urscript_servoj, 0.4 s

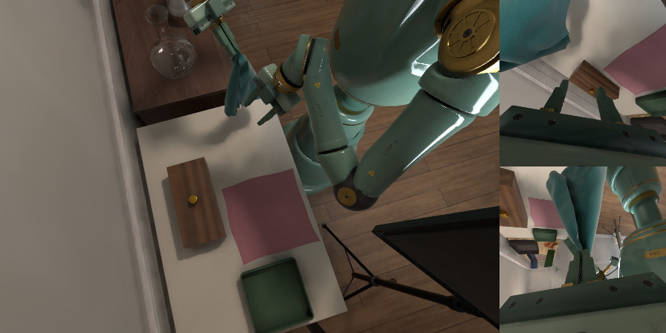R joints 78 10 -91 62 -79 95 -125, 409 51 1176, -55 51 -66, -65 -76 -5, 3. L joints 20 34 -53 134 57 -139 -26, 346 178 1096, 50 17 -85, -63 75 -22, 50. Torso joints 553. Base. Camera 351 517 1738, 1 -28 -96, -100 -4 0
servoj([1.3565, 0.1702, -1.5878, 1.0828, -1.3831, 1.6598, -2.1804]) # right
rq_move(248) # right
servoj([0.3405, 0.5851, -0.9326, 2.3473, 0.9991, -2.4263, -0.4525]) # left
rq_move(138) # left
set_torso([0.553])
set_base([0.000, 0.000, 0.0000])

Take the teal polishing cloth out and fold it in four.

servoj([1.3986, 0.0347, -1.6877, 0.9071, -1.4339, 1.8161, -2.4118]) # right
rq_move(244) # right
servoj([0.3406, 0.5857, -0.9325, 2.3476, 0.9990, -2.4251, -0.4530]) # left
set_base([0.000, 0.000, 0.0001])
